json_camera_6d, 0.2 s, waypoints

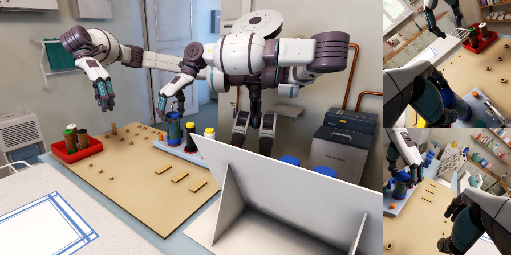R -325 -88 877, 3 92 38, 63 28 -72, 55, tips 21 21 153, 30 96 155, 6 95 155. L -75 -45 940, 3 93 38, 76 -27 59, 46, tips 23 -23 153, 30 -91 154, 6 -90 154. Base. Camera 479, -2 -92 -38
{"right": {"position": [-0.325, -0.088, 0.877], "rotation": [0.774, -0.259, 0.578, 0.633, 0.279, -0.722], "gripper": 0.055, "thumb": [0.021, 0.021, 0.153], "index": [0.030, 0.096, 0.155], "middle": [0.006, 0.095, 0.155]}, "left": {"position": [-0.075, -0.045, 0.940], "rotation": [-0.648, -0.270, 0.712, 0.761, -0.267, 0.591], "gripper": 0.046, "thumb": [0.023, -0.023, 0.153], "index": [0.030, -0.091, 0.154], "middle": [0.006, -0.090, 0.154]}, "base": [0.000, 0.000, 0.000]}

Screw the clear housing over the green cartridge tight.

{"right": {"position": [-0.324, -0.088, 0.877], "rotation": [0.774, -0.259, 0.578, 0.633, 0.280, -0.722], "gripper": 0.055, "thumb": [0.021, 0.020, 0.153], "index": [0.030, 0.096, 0.155], "middle": [0.006, 0.095, 0.155]}, "left": {"position": [-0.074, -0.044, 0.939], "rotation": [-0.421, -0.339, 0.841, 0.907, -0.184, 0.380], "gripper": 0.032, "thumb": [0.024, -0.052, 0.146], "index": [0.029, -0.071, 0.150], "middle": [0.006, -0.080, 0.151]}, "base": [0.000, 0.000, 0.000]}
